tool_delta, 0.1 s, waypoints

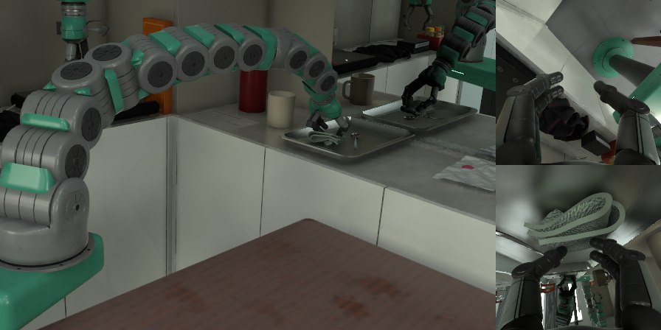R 260 481 1681, 29 77 57, -82 -10 56, 33, tips 0 -26 145, 12 25 146, -12 25 147. L -407 323 1508, 0 100 -1, 0 -1 -100, 45, tips 0 32 145, 12 -30 147, -12 -30 146. Camera 1387, 2 33 94, 100 -5 0

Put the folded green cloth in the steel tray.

R489503514500500499501t500499501i500501500m500500500 L500500500500500500501t500501500i500499500m500500500
